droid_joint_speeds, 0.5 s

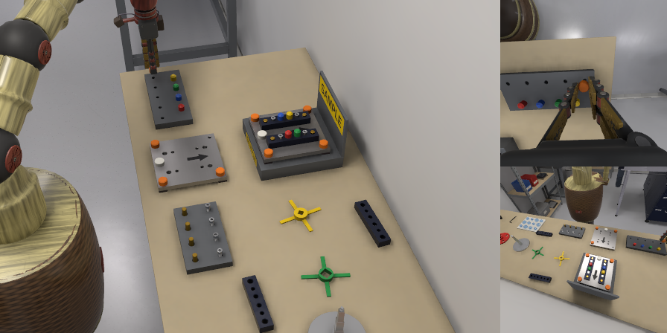R joints -61 57 13 55 0 54 61, 414 688 70, 1 1 -100, 0 100 1, 22. Torso joints 265. Base. Camera 308 -1055 1298, 17 70 -69, 97 -23 0

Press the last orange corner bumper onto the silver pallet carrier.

[0.21, -0.41, 0.18, 0.44, 0.00, -0.21, -0.21, 1.00, 0.000, 0.000, 0.000, 0.000]
